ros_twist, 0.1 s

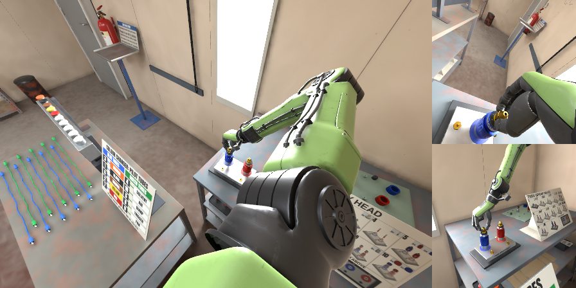R 364 -510 989, 0 0 -100, 97 -25 0, 13, tips 15 30 124, 24 57 125, 6 59 125, -10 42 57. Base. Head -52 50. Camera 97 -60 1643, 40 -51 -77, -79 -61 0

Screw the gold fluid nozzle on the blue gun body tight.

twist: {linear: {x: -0.002, y: -0.003, z: 0.005}, angular: {x: 0.07, y: 0.02, z: -0.56}}
gripper: {position: 0.000}
thumb: {thumb_x: 0.000, thumb_y: 0.000, thumb_z: 0.000}
index: {index_x: 0.000, index_y: 0.000, index_z: 0.000}
middle: {middle_x: 0.000, middle_y: 0.000, middle_z: 0.000}
ring: {ring_x: 0.000, ring_y: 0.000, ring_z: 0.000}
cmd_vel: {linear: {x: 0.000, y: 0.000}, angular: {z: 0.00}}
head: {pan: 0.00, tilt: 0.00}
